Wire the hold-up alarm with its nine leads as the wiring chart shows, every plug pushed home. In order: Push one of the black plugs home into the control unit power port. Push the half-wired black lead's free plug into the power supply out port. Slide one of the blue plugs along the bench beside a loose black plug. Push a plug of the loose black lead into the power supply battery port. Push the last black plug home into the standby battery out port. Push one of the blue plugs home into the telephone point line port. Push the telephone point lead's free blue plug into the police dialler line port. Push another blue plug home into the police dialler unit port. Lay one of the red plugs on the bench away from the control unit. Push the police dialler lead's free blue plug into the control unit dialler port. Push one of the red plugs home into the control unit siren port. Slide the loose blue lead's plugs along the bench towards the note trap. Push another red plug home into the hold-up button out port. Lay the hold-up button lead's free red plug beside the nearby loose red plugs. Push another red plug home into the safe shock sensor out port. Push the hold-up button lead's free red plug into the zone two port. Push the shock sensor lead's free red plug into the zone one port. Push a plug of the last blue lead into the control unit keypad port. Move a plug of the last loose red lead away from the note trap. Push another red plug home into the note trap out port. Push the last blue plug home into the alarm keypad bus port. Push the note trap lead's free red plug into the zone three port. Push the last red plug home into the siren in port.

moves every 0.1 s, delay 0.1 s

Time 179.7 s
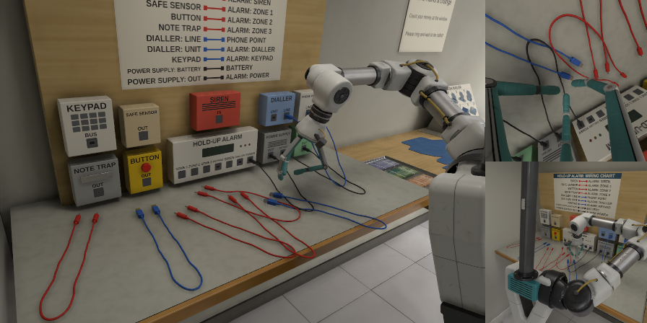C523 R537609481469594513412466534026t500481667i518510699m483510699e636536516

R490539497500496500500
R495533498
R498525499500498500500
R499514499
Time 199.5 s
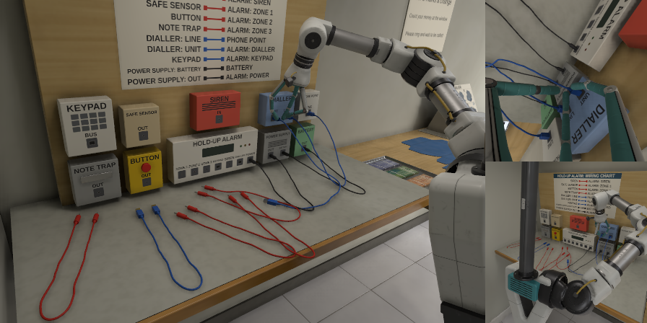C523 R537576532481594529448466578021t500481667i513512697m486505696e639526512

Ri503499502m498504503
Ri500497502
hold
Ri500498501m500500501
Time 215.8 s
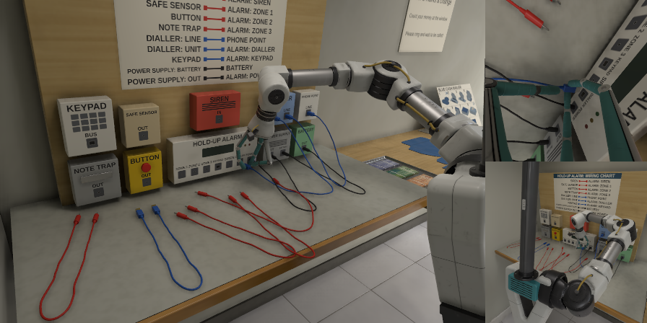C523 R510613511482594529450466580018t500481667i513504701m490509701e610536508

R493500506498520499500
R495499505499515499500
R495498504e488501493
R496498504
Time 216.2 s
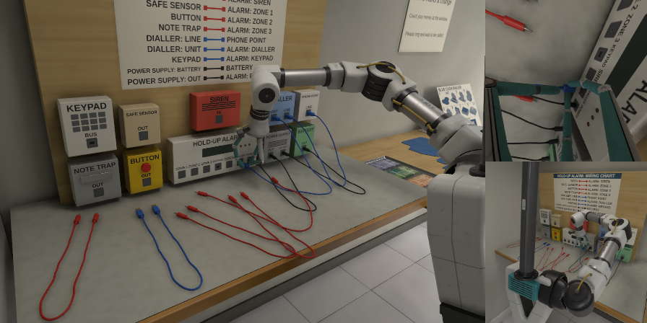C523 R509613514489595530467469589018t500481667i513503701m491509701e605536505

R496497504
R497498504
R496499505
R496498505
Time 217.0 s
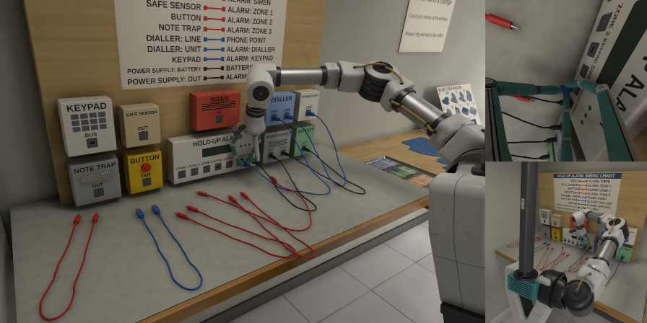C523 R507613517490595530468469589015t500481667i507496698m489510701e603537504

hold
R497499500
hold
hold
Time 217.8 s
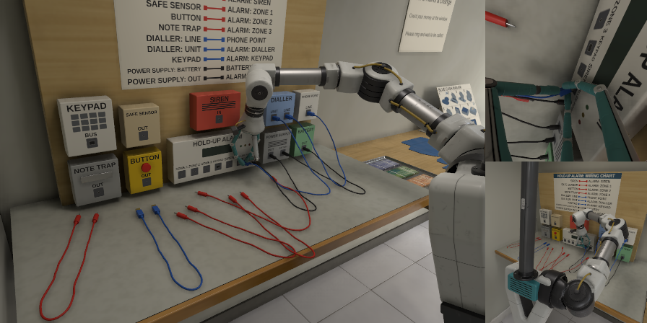C523 R507613517490595530468468589015t500481667i505496697m491514701e604536505

R526493452501489500500
R528494447501486500500e520486504
R529495445501484500500e520486504
R529497444500484500500
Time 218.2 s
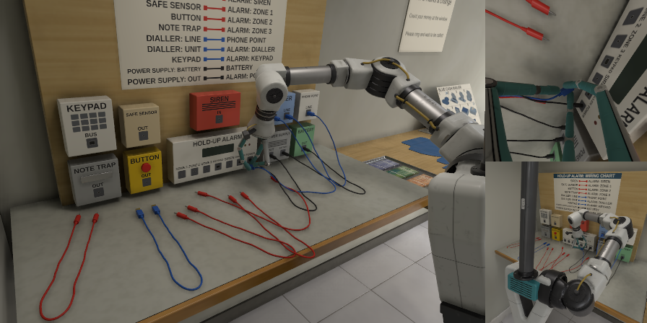C523 R514611502485594530458467584016t500481667i505496697m493515701e611531506

R529497443500484500500
R528498444500484500500
R527499446500484499500
R525506451500484500500e505497500
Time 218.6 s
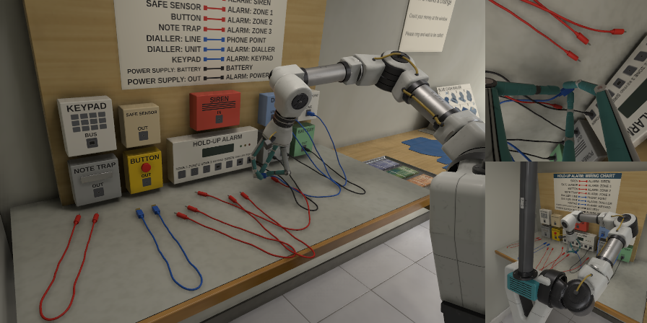C523 R522611484480594527443466575016t500481667i505496697m493516701e615528506

R522515457500484500500e502501501
R515525471500487500500
R509529485500490500500
R504527494
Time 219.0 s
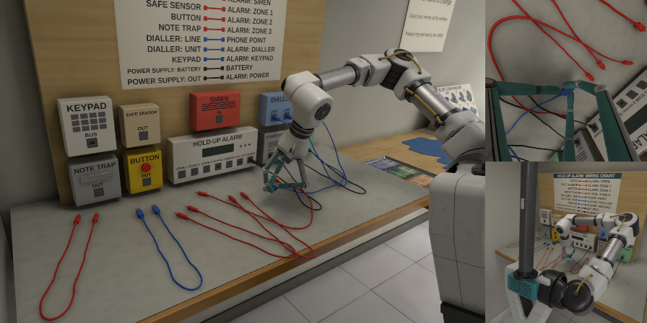C523 R528615471475594524432465565016t500481667i505496697m494516701e615528506

R501522498
R500512499500499499500
R500505498
hold
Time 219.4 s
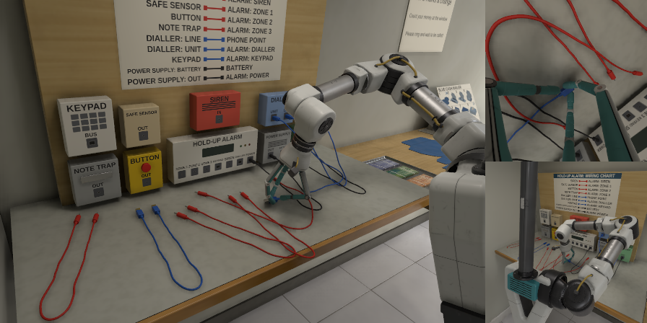C523 R529622470475594523430466562016t500481667i505496697m494516701e614531507

hold
Ri507504501m493504500
Ri506503500m494503499
Ri505503499
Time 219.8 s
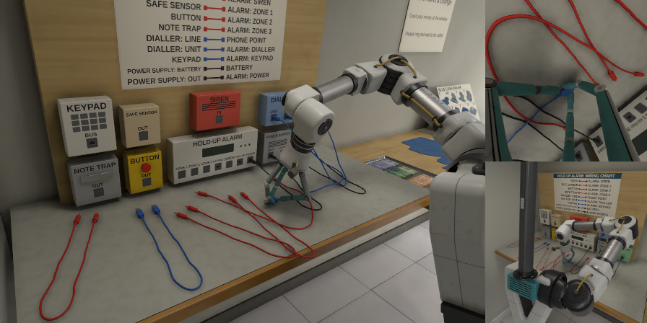C523 R529623470475594523429466562018t500481667i507497697m491517701e614531507

Ri506503499m495502500
Ri507506501m496498500
Ri508509503m496495500
Ri506509503m497494500
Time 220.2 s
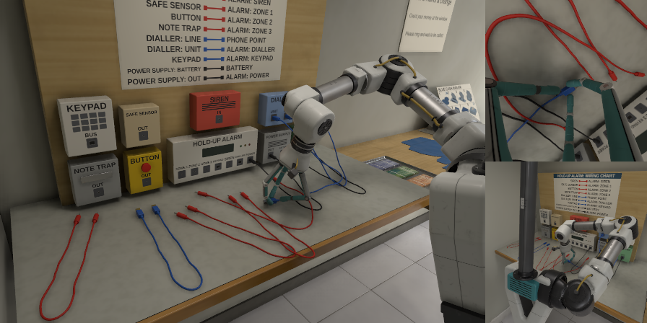C523 R528623470475594523429466562026t500481667i515503697m485518700e614531507

hold
hold
hold
R500499500500492500500
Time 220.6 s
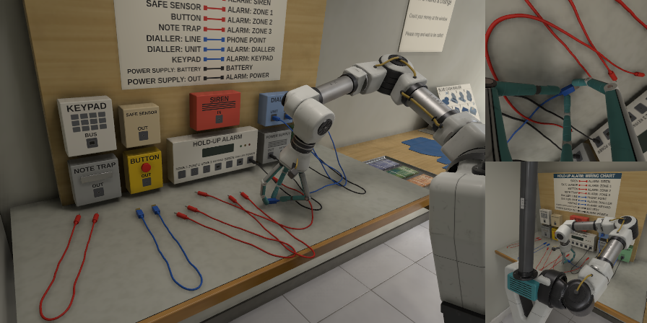C523 R528623470475594523429466562029t500481667i519510699m482513700e614531507

R501499502500484500500
R502499503500478500500
R503499503500476500500m500499500
R503499502500475500500m499499500e521514515
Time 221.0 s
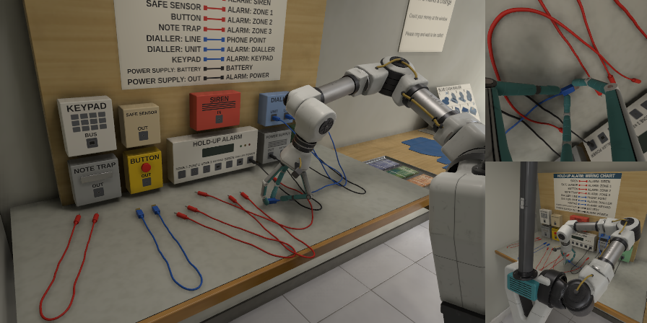C523 R529623471472594519420466550029t500481667i520510699m482513700e618534511

R502499502500475500500
R502499503500475500500i500501500
R501499503500475500500
R501499503500475500500m500499499
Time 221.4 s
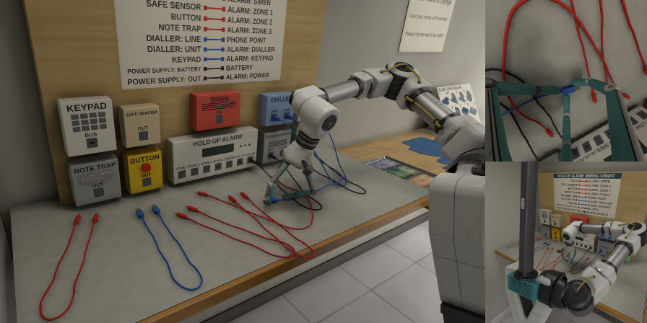C523 R529623471468594510409466526029t500481667i519510699m481512700e625539515

R500499503500475500500
R500499503500475500500e516517511
R500499503500476500500m499500500
R500499502500482500500
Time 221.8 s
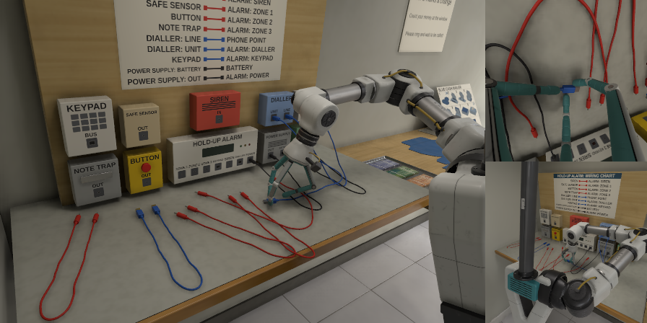C523 R529623472466594501406466500029t500481667i519511699m482511699e629544518

R501499501
hold
hold
hold
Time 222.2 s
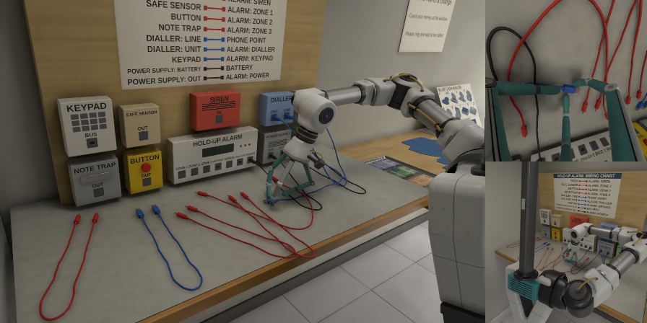C523 R529623472467594496407466488029t500481667i519511699m481511699e631546519

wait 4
Ri495497501m505497501
hold
Ri494497501m505497501
Ri493496499m507496499
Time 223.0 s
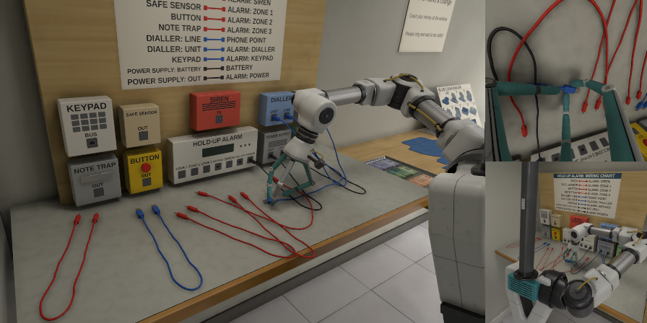C523 R529623472467594496407466488022t500481667i515508701m486508700e631546519

Ri493496499m507496499
R500500499i491496498m507496499
Ri491496498m508497499
Ri489497497m510497498
Ri488497496m511498497
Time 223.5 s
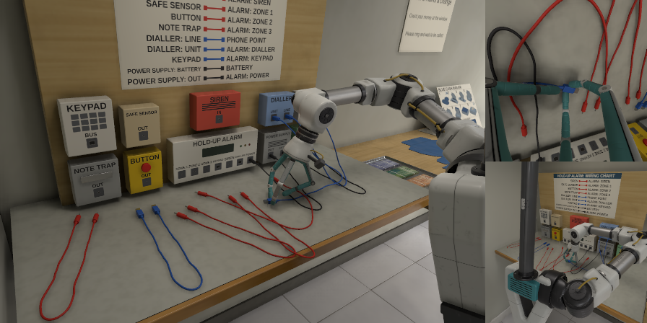C523 R529622472466594496407466488017t500481667i512506701m488506701e631546519

Ri486498496m513498496
Rm514498496
Ri486499496
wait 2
R500495498
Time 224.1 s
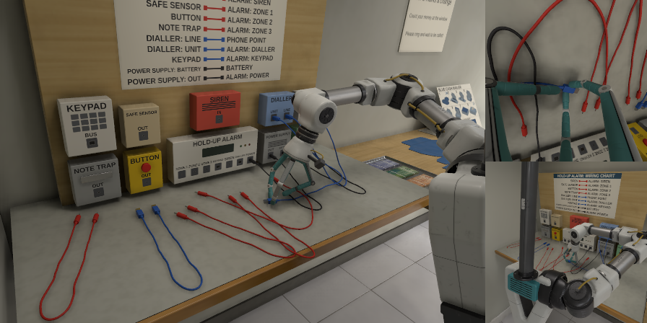C523 R529623472466594496407466488017t500481667i512506701m488506701e631546519

R500489498
R499481499500501500500
R499476501500504500500
R496475507500510500500
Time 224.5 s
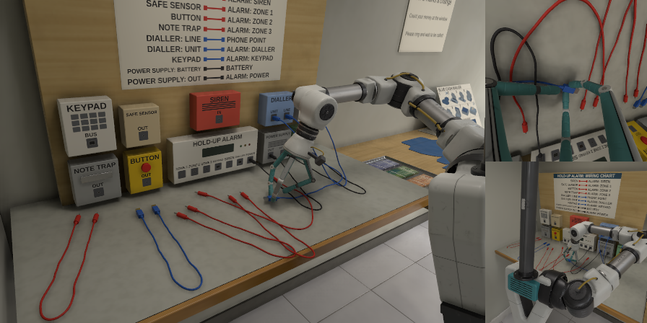C523 R529618472467594497406466489017t500481667i512506701m488506701e631544518

R492478513500516500500e500486495
R489484519500521500500e497486494
R487490523500523500500e495488494
R486495525501524500500e492492495
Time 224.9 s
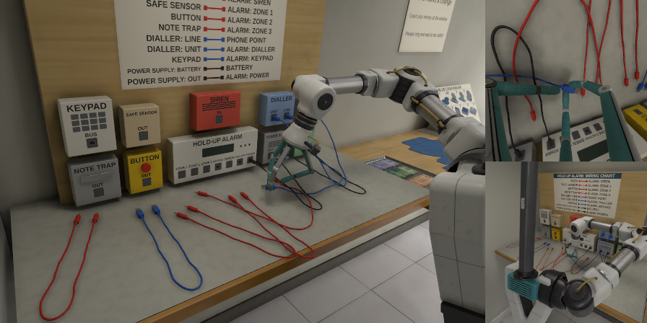C523 R527613478467594503406466508017t500481667i512506701m488506701e630539517

R485497526501524500500e492493495
R485499526501524501500e491494495
R484497526501523501500e490493494
R485498526501523501500
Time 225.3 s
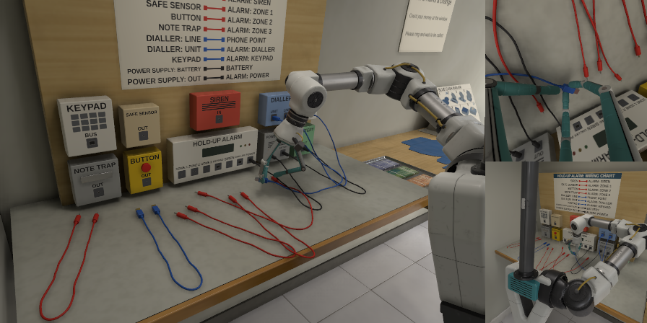C523 R522612488468594512412466533017t500481667i512506701m488506701e627536515

R484499527500523500500
R484499527500524500500
R485498525501524500500
R486499523501524500500
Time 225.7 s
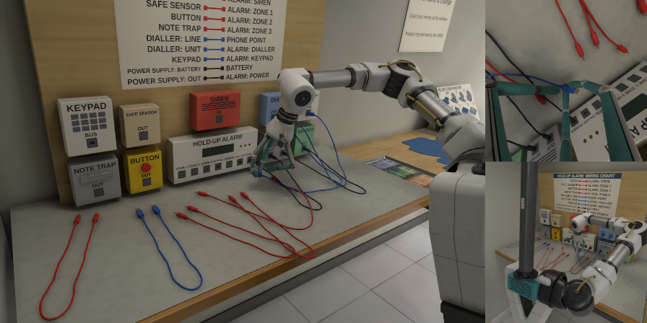C523 R518612498473594520423466554017t500481667i512506701m488506701e622535512

R486500521501524500500
R488500519500524501500
R488500516501522501500
R489499514501517501500
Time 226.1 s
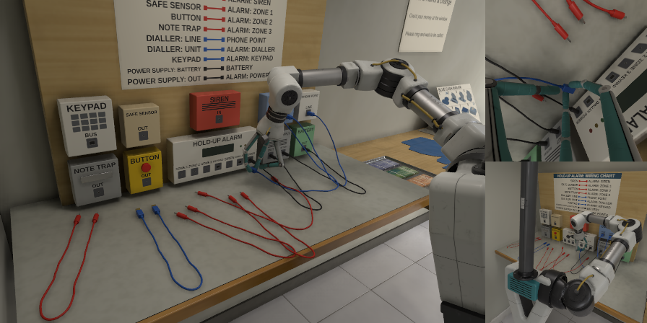C523 R514612505479594526440466573017t500481667i512506701m488506701e616534510

R489499512501511500500
R491499510500506500500e491501496
R493500508
R496499505
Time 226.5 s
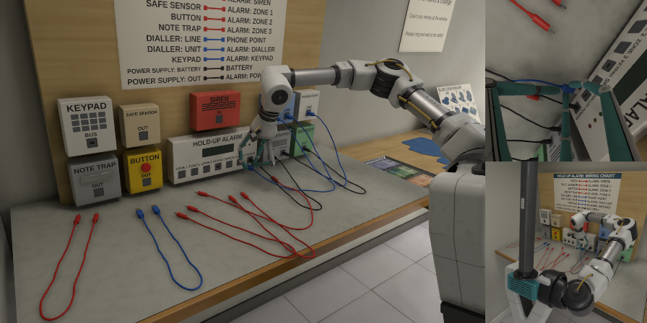C523 R511613510482594529448466578017t500481667i512506701m488506701e612534508

hold
hold
hold
hold
R494499504499506499500
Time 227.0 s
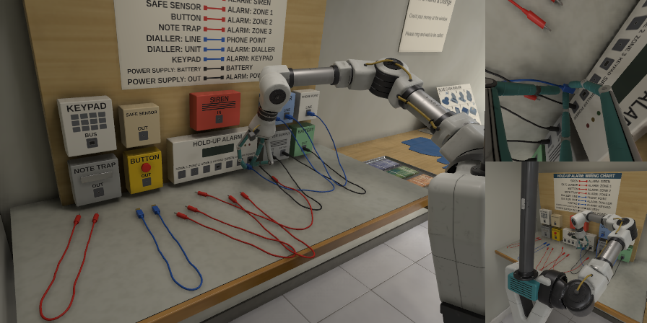C523 R511613510481594529448466578017t500481667i512506701m488506701e612534508

R489499509498510499500
R488500510498510499500
R492501508499506499500
R495499506
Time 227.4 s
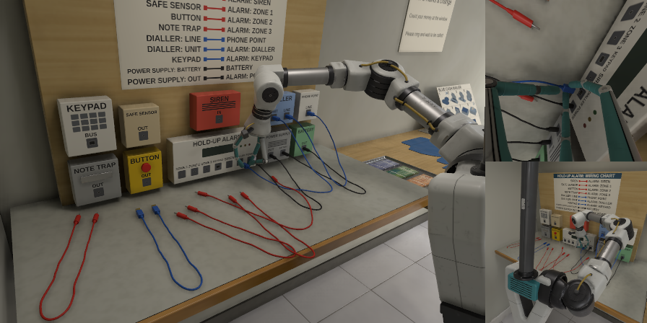C523 R508613514485595528455468583017t500481667i512506701m488506701e608536506

R497498505
R496498505
R496499504
R496499504
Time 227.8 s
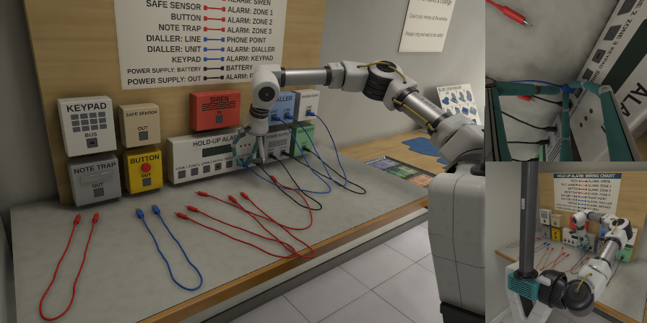C523 R507613516486595528455468584017t500481667i512506701m488505701e606536506

R495498505
R495498506
R496498506
R497498504
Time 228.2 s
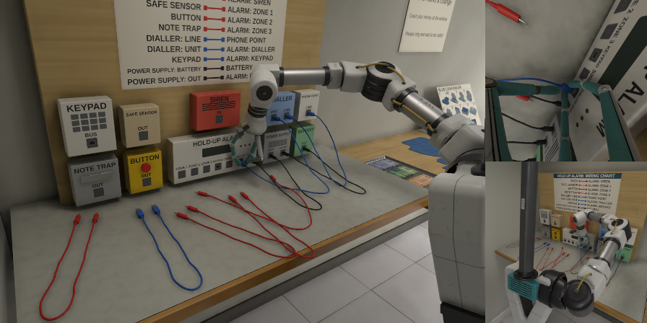C523 R506613517486595528455469584016t500481667i511504700m488502700e605537506

hold
hold
hold
R501500499
R503500496
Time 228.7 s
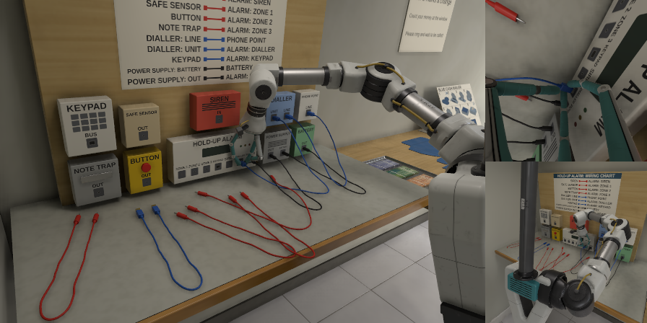C523 R506612517486595528455469584015t500481667i511503700m488501700e605537506

R503500496
hold
hold
R501499498
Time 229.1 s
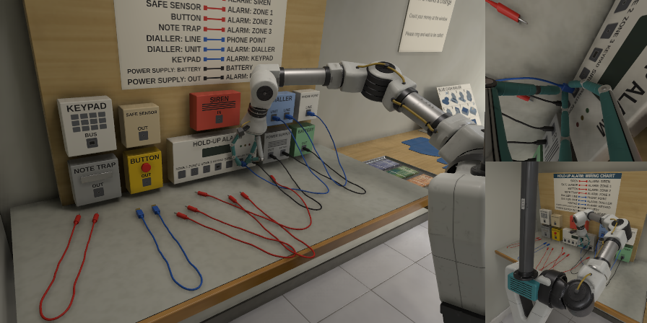C523 R506613517485595528455468584016t500481667i512505701m489504701e606537506

hold
hold
Ri507504500m494503500
Ri506503500m495502499
Ri506503499m495502499
